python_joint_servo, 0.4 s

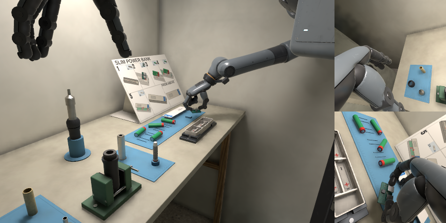R joints -56 37 14 127 37 -38 4, 269 -478 852, -1 -5 -100, 100 -9 0, 15, tips 16 25 107, 26 68 108, 6 45 63, -14 43 56. L joints 78 57 -60 97 -118 78 -123, 602 71 1142, 0 0 -100, -100 0 0, 96, tips 17 13 122, 29 -106 123, 6 -107 125, -18 -107 121. Torso joints 741. Base. Camera 529 403 1159, -14 -93 -33, -99 15 1
right.servo_j([-0.973, 0.650, 0.251, 2.223, 0.641, -0.655, 0.062])
right.gripper.move(0.015)
right.move_thumb(0.016, 0.025, 0.107)
right.move_index(0.026, 0.068, 0.108)
right.move_middle(0.006, 0.045, 0.063)
right.move_ring(-0.014, 0.043, 0.056)
left.servo_j([1.360, 0.989, -1.049, 1.691, -2.054, 1.362, -2.143])
left.gripper.move(0.096)
left.move_thumb(0.017, 0.013, 0.122)
left.move_index(0.029, -0.106, 0.123)
left.move_middle(0.006, -0.107, 0.125)
left.move_ring(-0.018, -0.107, 0.121)
torso.move(0.741)
base.move(0.000, 0.000, 0.000)

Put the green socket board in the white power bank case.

right.servo_j([-0.894, 0.189, 0.068, 2.314, -0.193, -0.976, 0.532])
right.gripper.move(0.000)
right.move_thumb(0.020, 0.040, 0.102)
right.move_index(0.025, 0.054, 0.102)
right.move_ring(-0.013, 0.043, 0.056)
left.servo_j([1.361, 0.989, -1.049, 1.692, -2.055, 1.363, -2.143])
